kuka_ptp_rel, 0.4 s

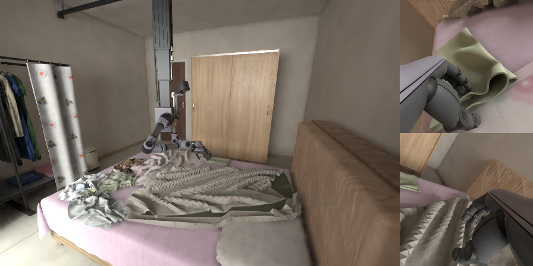R joints -33 58 137 26 -33 23, 399 -301 762, 31 15 -94, 84 41 34, 50, tips 15 14 124, 23 79 125, 5 79 125, -14 79 122, -35 80 109. L joints -7 7 94 21 -49 -23, 441 276 501, 5 -2 -100, -95 30 -5, 43, tips 15 -16 125, 23 -74 126, 5 -74 125, -13 -74 122, -34 -76 110. Torso joints 273. Base. Camera 451 -1769 1380, -5 97 -25, 100 5 1

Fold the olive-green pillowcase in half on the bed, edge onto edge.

R: PTP_REL {A1 0.09, A2 -0.16, A3 0.03, A4 0.13, A5 -0.14, A6 -0.21}
R: GRIP(49.9)
L: PTP_REL {A1 1.42, A2 -0.43, A3 -1.23, A4 -0.34, A5 -0.23, A6 -0.13}
L: GRIP(20.0)
L: SET_thumb({thumb_x 0.4, thumb_y -11.2, thumb_z 0.3})
L: SET_index({index_x -0.8, index_y 8.3, index_z 0.1})
L: SET_middle({middle_x 0.0, middle_y 7.0, middle_z -0.1})
L: SET_ring({ring_x 0.7, ring_y 7.5, ring_z 0.0})
L: SET_little({little_x 2.1, little_y 12.2, little_z 0.0})
